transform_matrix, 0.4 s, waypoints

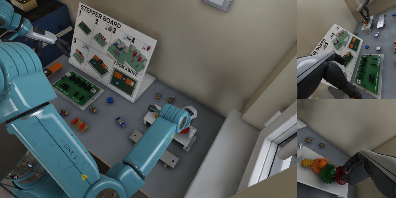R 297 -594 96, 3 -4 -100, 86 -51 5, 10, tips 14 32 124, 22 56 125, 5 59 125. L 367 -15 180, 0 0 -100, -59 80 0, 96, tips 15 12 123, 21 -106 124, 4 -106 125. Base. Camera -119 -538 786, 57 12 -81, 31 -95 7
right matrix: 0.507 0.861 0.035 0.297 0.862 -0.506 -0.039 -0.594 -0.016 0.050 -0.999 0.096; gripper: 0.010; thumb: 0.014 0.032 0.124; index: 0.022 0.056 0.125; middle: 0.005 0.059 0.125
left matrix: -0.805 -0.594 0.001 0.367 -0.594 0.805 -0.001 -0.015 -0.001 -0.001 -1.000 0.180; gripper: 0.096; thumb: 0.015 0.012 0.123; index: 0.021 -0.106 0.124; middle: 0.004 -0.106 0.125
base: 0.000 0.000 0.000

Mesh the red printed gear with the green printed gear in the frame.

right matrix: 0.507 0.861 0.037 0.297 0.862 -0.506 -0.040 -0.594 -0.016 0.052 -0.999 0.096; gripper: 0.022; thumb: 0.014 0.025 0.125; index: 0.022 0.065 0.125; middle: 0.004 0.065 0.125
left matrix: -0.805 -0.594 0.001 0.367 -0.594 0.805 -0.001 -0.015 -0.001 -0.002 -1.000 0.180
